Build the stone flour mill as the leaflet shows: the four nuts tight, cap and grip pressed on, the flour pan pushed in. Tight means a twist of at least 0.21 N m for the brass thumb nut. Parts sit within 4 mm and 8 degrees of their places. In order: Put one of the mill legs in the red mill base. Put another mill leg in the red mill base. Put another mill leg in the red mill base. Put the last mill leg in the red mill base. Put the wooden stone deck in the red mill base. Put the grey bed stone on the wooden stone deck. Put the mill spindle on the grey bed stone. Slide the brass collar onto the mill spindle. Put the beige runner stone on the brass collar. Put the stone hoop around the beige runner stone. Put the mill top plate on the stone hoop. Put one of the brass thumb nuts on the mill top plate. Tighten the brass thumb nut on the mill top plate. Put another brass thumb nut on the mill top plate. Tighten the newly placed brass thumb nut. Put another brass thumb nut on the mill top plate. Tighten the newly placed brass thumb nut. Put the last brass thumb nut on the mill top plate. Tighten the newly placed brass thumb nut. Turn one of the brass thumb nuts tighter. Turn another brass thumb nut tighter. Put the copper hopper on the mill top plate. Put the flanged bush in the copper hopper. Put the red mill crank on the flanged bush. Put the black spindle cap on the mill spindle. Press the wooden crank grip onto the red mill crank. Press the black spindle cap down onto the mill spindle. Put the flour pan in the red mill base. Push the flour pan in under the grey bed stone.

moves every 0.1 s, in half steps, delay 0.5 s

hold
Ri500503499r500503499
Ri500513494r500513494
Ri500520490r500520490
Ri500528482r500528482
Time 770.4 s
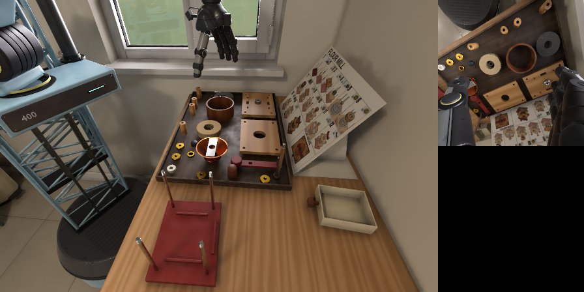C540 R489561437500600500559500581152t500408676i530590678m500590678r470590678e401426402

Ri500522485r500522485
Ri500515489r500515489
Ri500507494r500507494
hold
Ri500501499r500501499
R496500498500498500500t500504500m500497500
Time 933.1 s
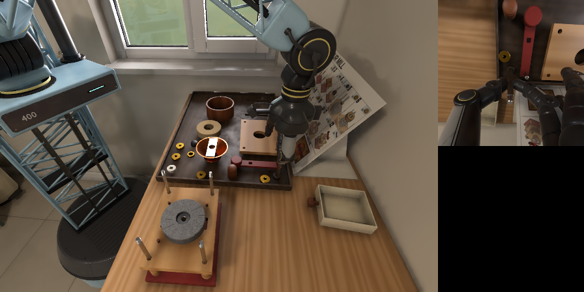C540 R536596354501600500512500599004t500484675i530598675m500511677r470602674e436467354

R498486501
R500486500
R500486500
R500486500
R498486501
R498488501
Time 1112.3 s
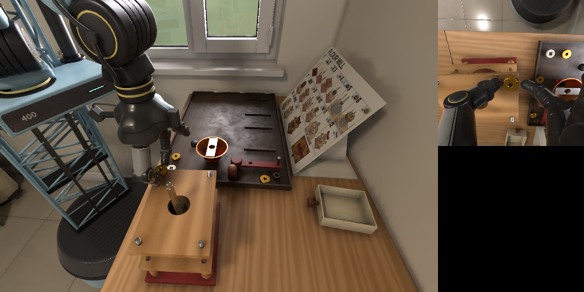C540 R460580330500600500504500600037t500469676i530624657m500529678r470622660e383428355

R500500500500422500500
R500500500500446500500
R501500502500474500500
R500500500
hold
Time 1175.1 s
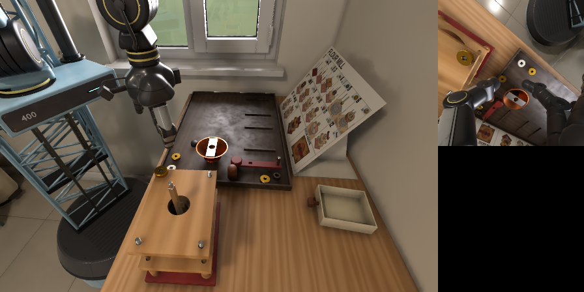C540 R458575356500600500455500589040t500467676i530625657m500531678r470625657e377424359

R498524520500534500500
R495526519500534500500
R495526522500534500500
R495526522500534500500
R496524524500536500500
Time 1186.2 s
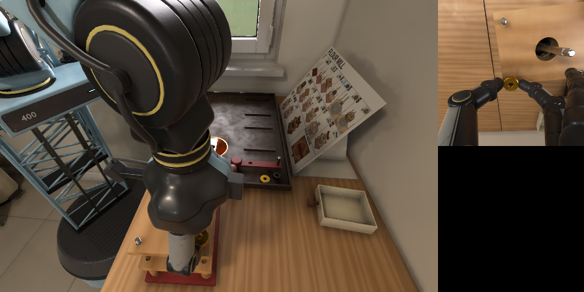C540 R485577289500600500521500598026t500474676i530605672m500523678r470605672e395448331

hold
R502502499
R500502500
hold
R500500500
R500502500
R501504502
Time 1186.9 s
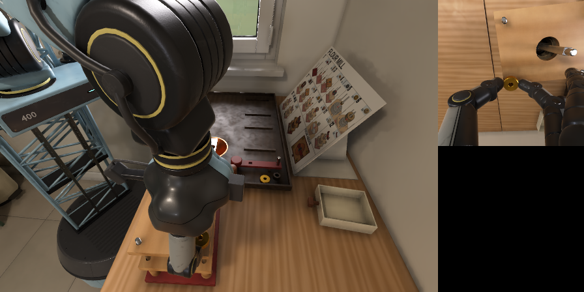C540 R485577289500600500521500598026t500474676i530605672m500523678r470605672e395448331

R500504503
R498504501
hold
R500504500
R502502499
R499502498
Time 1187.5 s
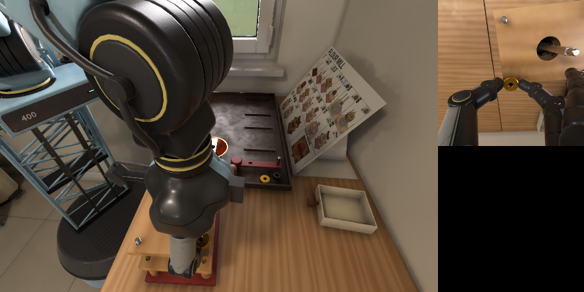C540 R485578289500600500521500598026t500474676i530605672m500523678r470605672e395449331

R499502498
R500500500
R500498500m500492498
hold
hold
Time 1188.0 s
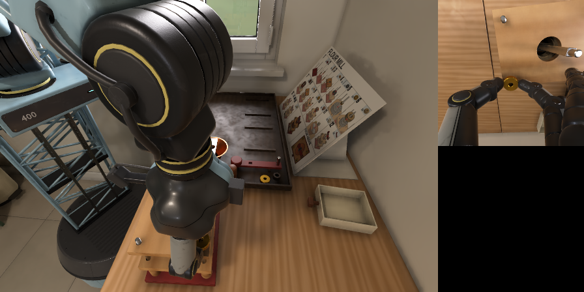C540 R485579289500600500521500598026t500474676i530605672m500523678r470605672e396449331

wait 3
R500498500500510500500
R500498500500528500500m500493498
R500500500500546500500
R500500500500554500500m500492497
R500500500500558500500t500506498i500499500m500491497r500499500
R500500500500560500500t500507497i500497501m500489496r500497501
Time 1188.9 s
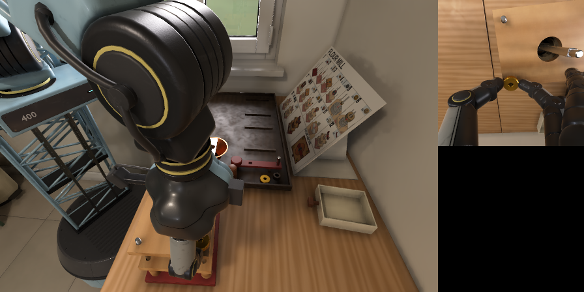C540 R485579289500600500521500598026t500474676i530605672m500523679r470605672e396449331

R499498498500560500500t500508497i500496502m500488496r500496502
R499498498500558500500t500508497i500494503m500486495r500494503
R500498500498558501500t500508497i500493503r500494503
R500498500498558501500r500495502
R500498500500558500500r500496501
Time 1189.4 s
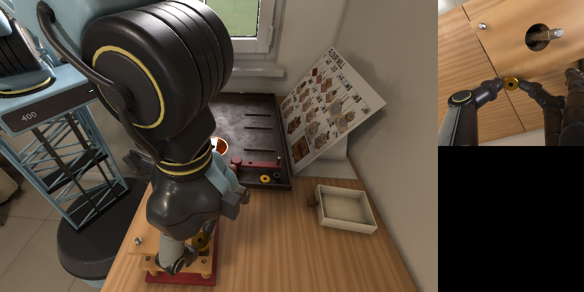C540 R485579289500600500556500583026t500474676i530604672m500523678r470604672e398448334

R499500498500558500500r500498501
R499500498500558500500
R499498498500558500500
R497498500500558500500
R500500500500558500500
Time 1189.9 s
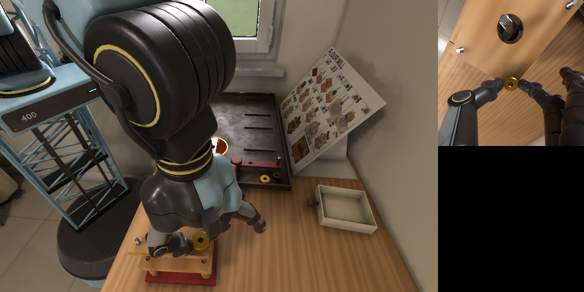C540 R485579289500600500590500543025t500475675i530596675m500523678r470597675e403446340

R500500500498560501500
R497498500500560500500
R497498500500558500500
R499500498500558500500
R500500500500558500500
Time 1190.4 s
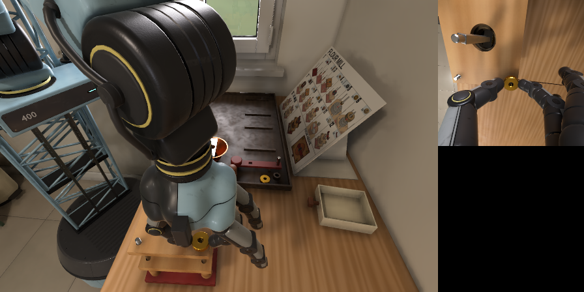C540 R485579289500600500600500491025t500475675i530595676m500523678r470595676e406446344

R498500501500558500500
R498500501500558500500
R500498500500558500500
R500498500500558500500
R500500500500558503500
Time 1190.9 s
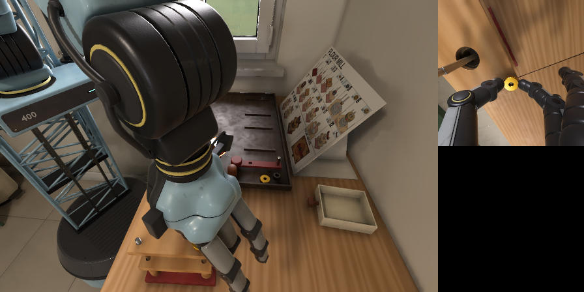C540 R485579289500600500581500442024t500475675i530595676m500523678r470595676e410445349

R498500501500558503500
R498500501500558500500
R498500501500558500500
R500500500500560500500
R500500500500558500500
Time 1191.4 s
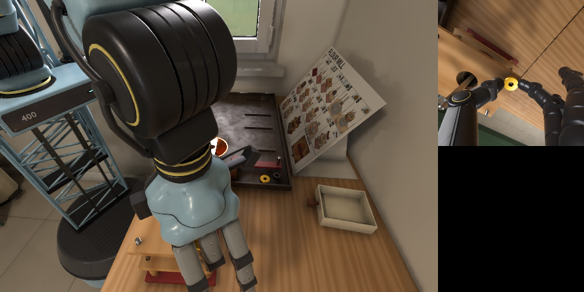C540 R485579289500600500541500409024t500475675i530595676m500523678r470595676e414445354

R498500501500558500500
R500500500500558500500
R500500500498558501500
R500500500500558500500
R500500500500558500500
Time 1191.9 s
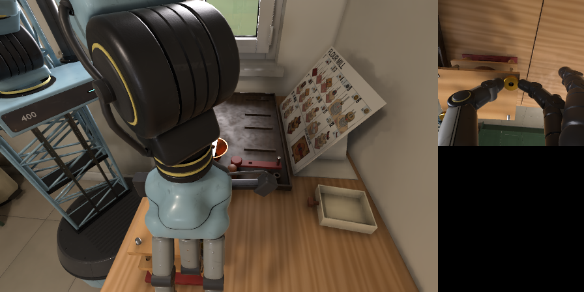C540 R485579289500600501489501401024t500475675i530595676m500523678r470595676e418446359

R500500500500556500500
R500500500498552501500
R500500500500538500500
hold
R500500500500504500500
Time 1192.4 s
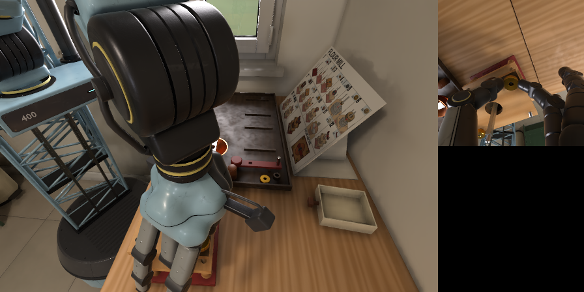C540 R485579289500600501441500420024t500475675i530595676m500523678r470595676e422448363

hold
hold
Rt500504499m500493498
Rt500499500m500499500
Rm500501500
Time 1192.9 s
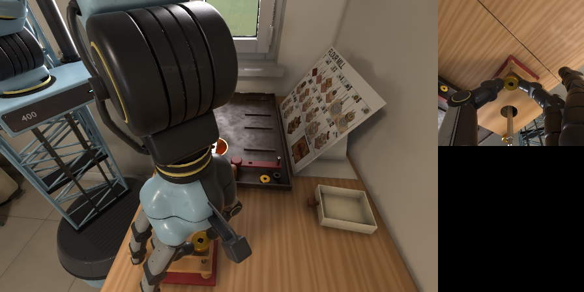C540 R485579289500600501415501447024t500475675i530595676m500522678r470595676e425449367

Rt500499500
Rt500499500m500501500
Rt500499500
Rt500496500m500504500
hold
Ri500504498r500504498
Ri500515492r500516491
R500500500500488500500i500517491r500520489
R500500500500466500500i500520487r500520488
R499498498500440500500i500516489r500515489
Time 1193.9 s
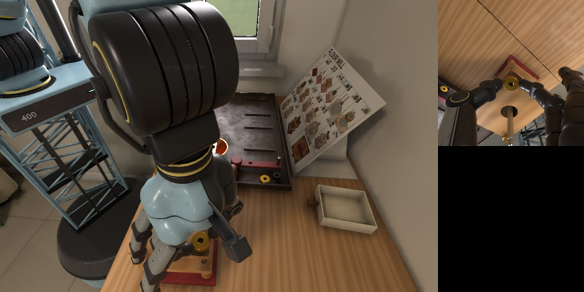C540 R486579289500600501415500447031t500472675i530595676m500526678r470595676e425449367

R499498498500420500500i500512491r500507494
R499498498499408498500r500505496
R500500500499402498500t500499501i500502498r500505496
R498498501500398500500i500502498
R500500500500398500500t500499500r500504496
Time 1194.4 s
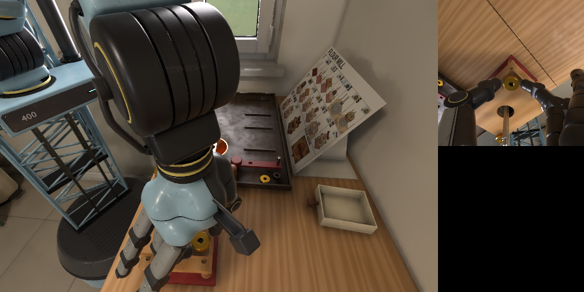C540 R486579289500600500424500434035t500470675i530614665m500528678r470617664e425449366

R500500500502400499500
R500502500502402499500
R499500498500402500500
R500500500500402500500
R500500500500400500500i500503497
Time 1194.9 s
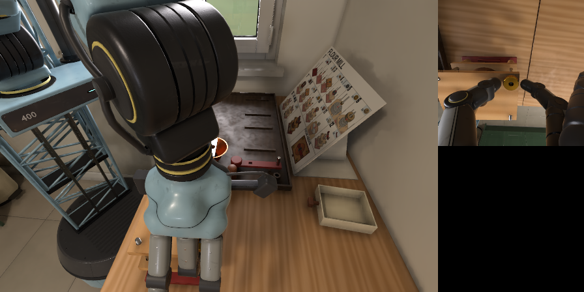C540 R485579289500600500500500400036t500469676i530622660m500528678r470623659e418446359

R499500498502400499500
R500500500502400499500
R498500501500400500500i500504496
R498500501499398498500i500504496
R500500500499398498500
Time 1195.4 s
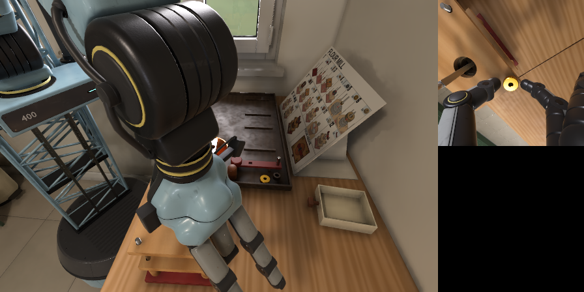C540 R485579289500600500578500437036t500469676i530622659m500528678r470625657e411445350

R499500498502400499500
R499502498500400500500
R499502498500400500500
R500500500500400500500
R502498499500410500500
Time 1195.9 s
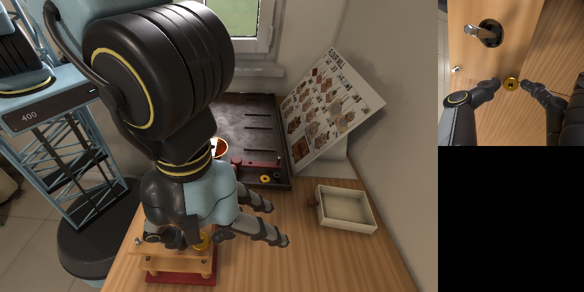C540 R485579289501600500597499523036t500469676i530622659m500528678r470625657e404446342

R502500499500426500500
R500500500502452499500
R498502501502478499500
hold
hold
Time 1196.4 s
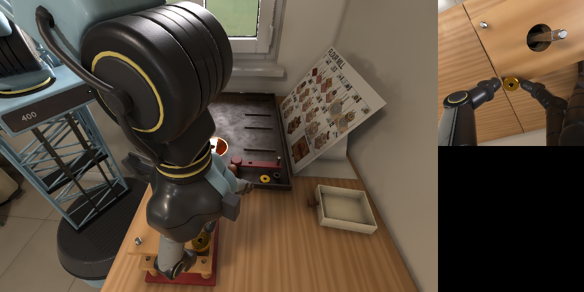C540 R485579289500600501542499591036t500469676i530622659m500528678r470625657e398448333

hold
Rt500503500i500503497m500496500
Rt500504500m500495500
Rt500504500m500495500
Rt500504500i500503497m500495500
Rt500504500m500499500
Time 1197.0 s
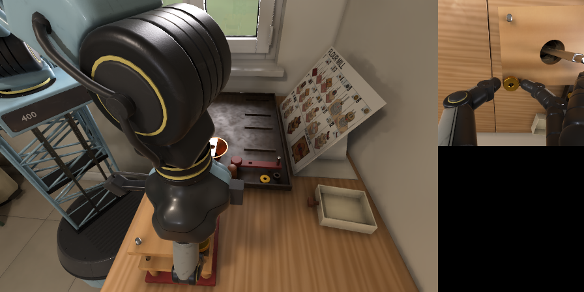C540 R485580289501600501514499599036t500469676i530622659m500528678r470625657e395450329

Rt500504500
Rt500499500m500498499
Rt500502499i500503497m500492498r500498502
Rt500504498i500499500m500488496r500494505
Rt500507498i500495504m500486496r500493506
